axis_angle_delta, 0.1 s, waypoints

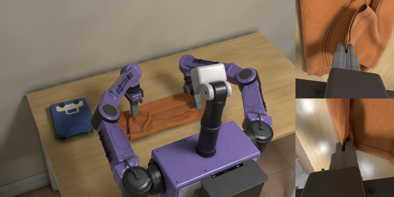R 493 -279 37, -64 0 -77, 77 0 -64, 3. L 564 22 59, -22 0 -98, -98 0 22, 3. Base. Camera -642 590 1466, 63 -33 -70, -44 -90 3

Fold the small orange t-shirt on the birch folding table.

right position: 0.3 0.0 -0.5; rotation: -0.06 1.00 0.01 4.1; gripper: 0.0
left position: 1.0 0.0 -2.0; rotation: -0.06 1.00 -0.05 1.8; gripper: 0.1
base: 0.1 0.0 0.0
